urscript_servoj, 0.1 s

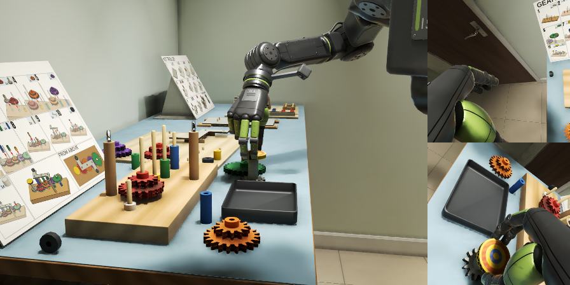R joints 119 125 -138 129 87 -54 -44, 246 -355 893, 0 0 -100, 67 74 0, 47, tips 14 15 124, 24 77 125, 6 78 125, -10 43 56, -22 42 51. L joints 108 6 -63 95 71 -115 80, 424 -45 1273, 0 0 -100, -100 0 0, 96, tips 15 12 123, 21 -106 124, 4 -106 125, -13 -107 122, -28 -104 102. Torso joints 472. Base. Camera 665 493 1108, -35 -91 -20, -93 36 0
servoj([2.0810, 2.1779, -2.4093, 2.2531, 1.5268, -0.9422, -0.7729]) # right
rq_move(130) # right
set_thumb([0.014, 0.015, 0.124]) # right
set_index([0.024, 0.077, 0.125]) # right
set_middle([0.006, 0.078, 0.125]) # right
set_ring([-0.010, 0.043, 0.056]) # right
set_little([-0.022, 0.042, 0.051]) # right
servoj([1.8790, 0.0990, -1.0973, 1.6570, 1.2408, -2.0134, 1.4020]) # left
rq_move(0) # left
set_thumb([0.015, 0.012, 0.123]) # left
set_index([0.021, -0.106, 0.124]) # left
set_middle([0.004, -0.106, 0.125]) # left
set_ring([-0.013, -0.107, 0.122]) # left
set_little([-0.028, -0.104, 0.102]) # left
set_torso([0.472])
set_base([0.000, 0.000, 0.0000])

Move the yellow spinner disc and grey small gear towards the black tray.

servoj([2.0814, 2.1769, -2.4125, 2.2510, 1.5255, -0.9413, -0.7739]) # right
rq_move(169) # right
set_thumb([0.014, 0.020, 0.124]) # right
set_index([0.024, 0.075, 0.125]) # right
set_middle([0.006, 0.076, 0.125]) # right
set_ring([-0.010, 0.043, 0.055]) # right
set_base([0.000, 0.000, -0.0001])
